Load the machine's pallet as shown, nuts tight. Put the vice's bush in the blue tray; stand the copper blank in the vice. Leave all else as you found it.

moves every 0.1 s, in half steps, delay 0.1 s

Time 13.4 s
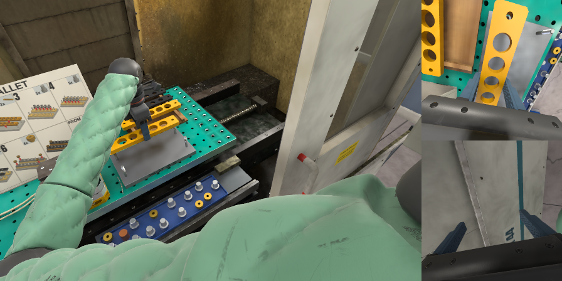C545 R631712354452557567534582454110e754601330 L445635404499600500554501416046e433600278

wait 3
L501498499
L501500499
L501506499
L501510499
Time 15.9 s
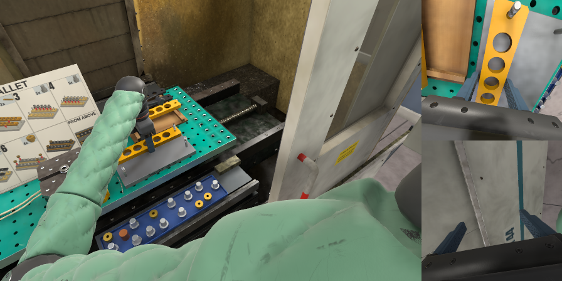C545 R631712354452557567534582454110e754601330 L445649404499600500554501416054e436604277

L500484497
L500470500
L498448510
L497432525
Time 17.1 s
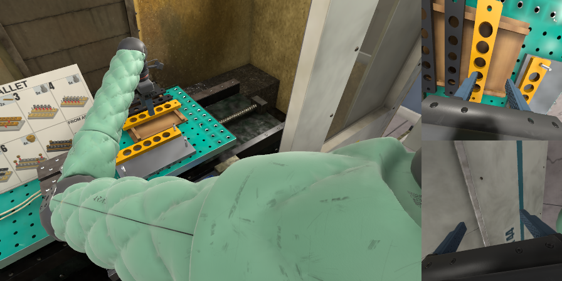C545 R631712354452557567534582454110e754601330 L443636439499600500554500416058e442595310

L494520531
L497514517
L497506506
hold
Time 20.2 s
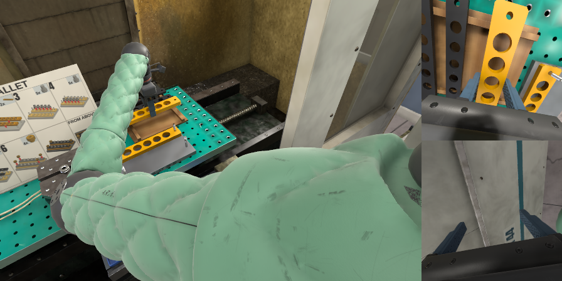C545 R631712354452557567534582454110e754601329 L443639439499600500554501416046e444596313

L528470393
L530478389
L528486385
L527490383
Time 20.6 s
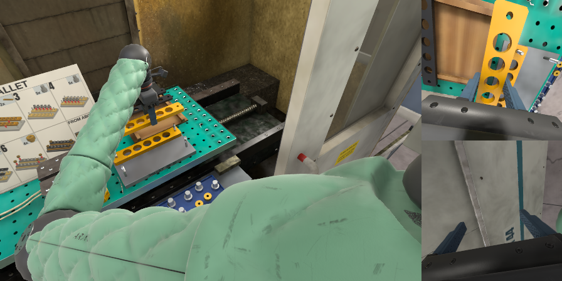C545 R631712354452557567534582454110e754601329 L450633414498600501554502416046e436600289

L527494389
L526498400
L522504413
L516508432
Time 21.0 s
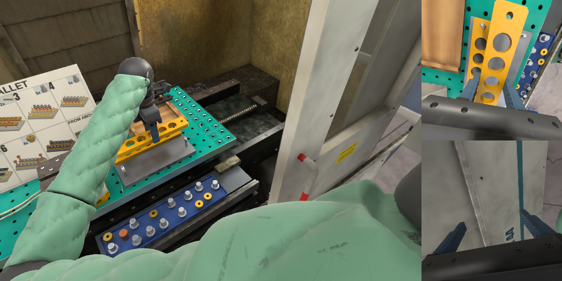C545 R631712354452557567534582454110e754601329 L455633396498600501554501416046e433601274

L511510454
L508506473
L506502486
hold
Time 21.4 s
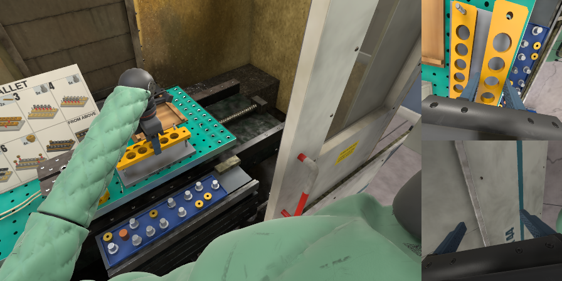C545 R631712354452557567534582454110e754601330 L457635387499600500554501416046e432602264

hold
hold
L500498497
L500502497
L501508499501500499500
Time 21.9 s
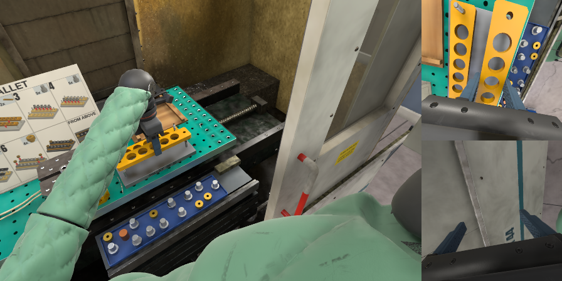C545 R631712354452557567534582454110e754601330 L456636387499600500554501416046e432602264

L501514499
L501522499
L500530497
L503538497
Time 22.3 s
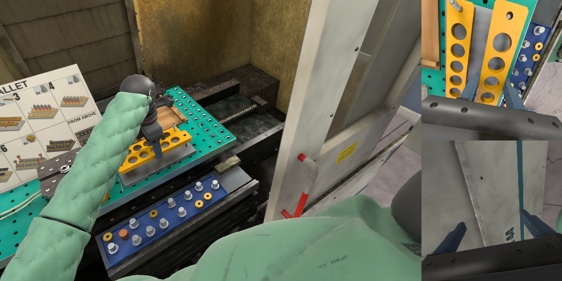C545 R631712354452557567534582454110e754601330 L457641387499600501554501416046e433603263

L503542497
L500534497
L500520497
L500508497
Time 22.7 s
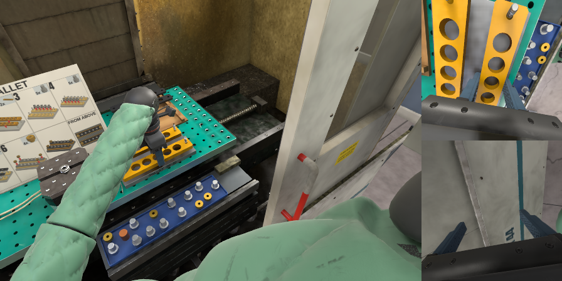C545 R631712354452557567534582454110e754601330 L457649387499600500554501416046e434605262

hold
hold
L501502499500500500514
L501502499500500500508
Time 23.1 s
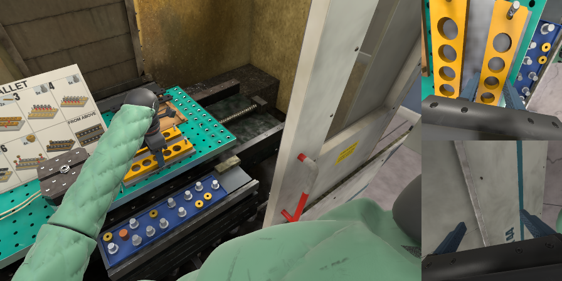C545 R631712354452557567534582454110e754601330 L457649387499600500554501416046e435605262

hold
L500498497
hold
hold
L500490497
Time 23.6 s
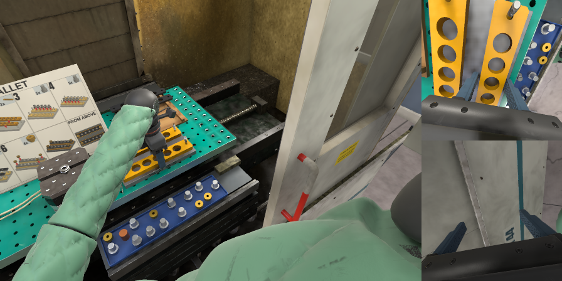C545 R631712354452557567534582454110e754601330 L457649387499600500554501416054e435605262

L500478497500498500500
L506458497501490501500
L516440496500478500500
L531438495500464500500
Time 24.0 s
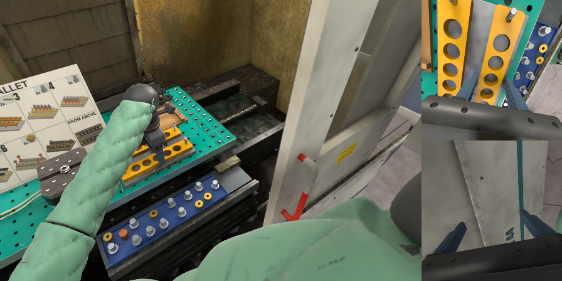C545 R631712354452557567534582454110e754601330 L458642387499600501561501421054e434604263

L548458493500456500500e507506516
L561486489500448500478e508508512
L567506489500442500500e508508512
L570526486499438499500e514516509
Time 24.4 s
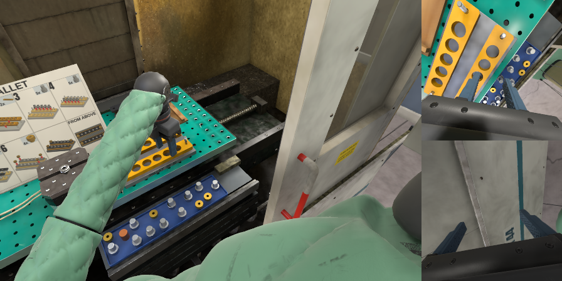C545 R631712354452557567534582454110e754601329 L469638386499600500585501448032e436606265

L565534487500436500500e528532506
L563542487500436500500
L561544489500436500500
L558548489500434500500
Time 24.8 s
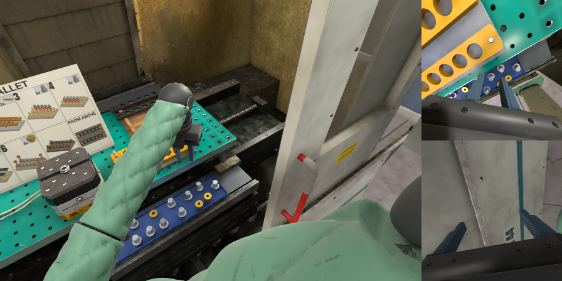C545 R631712354452557567534582454110e754601330 L482646383499600499600501491032e444615265

L555550489500436500500
L555554489500438500500
L554554490500442500500
L553554489500448500500
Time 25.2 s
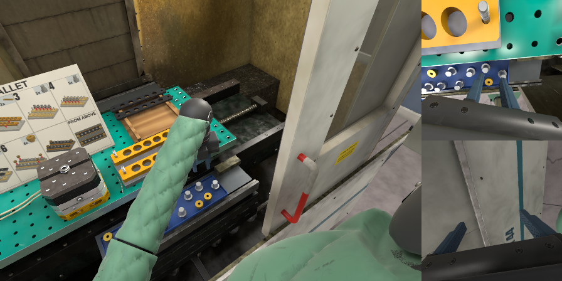C545 R631712354452557567534582454110e754601330 L492656382499600499595501530032e454624263

L544548488500460500500
L534538490500474500500
L521526493501488499500
L509514497503496500500
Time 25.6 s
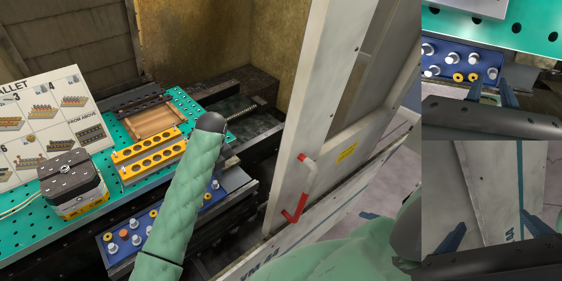C545 R631712354452557567534582454110e754601330 L500666380500600498584501554032e466634260

hold
L500500497500500500500
hold
hold
L499506496
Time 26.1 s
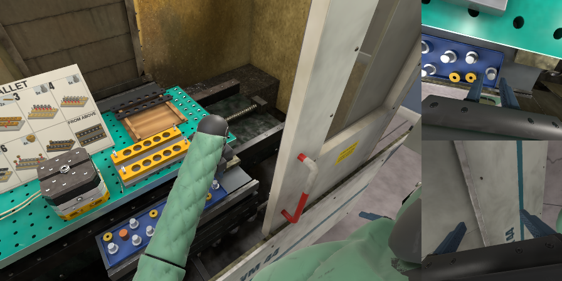C545 R631712354452557567534582454110e754601330 L501667380500600499584501554032e467634260

L499514496
L499522496
L499526496
L500520497
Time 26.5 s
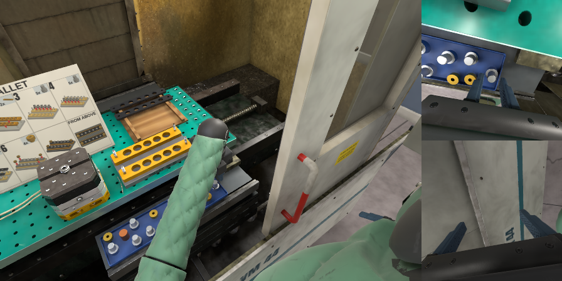C545 R631712354452557567534582454110e754601330 L500671379500600499584501554032e467634259

L500510497
hold
L500500497
L499498499500500500468
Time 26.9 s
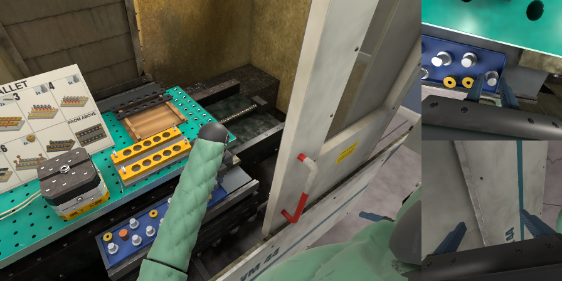C545 R631712354452557567534582454110e754601330 L501673379500600499584501554032e468635258

hold
hold
L500498497
hold
hold
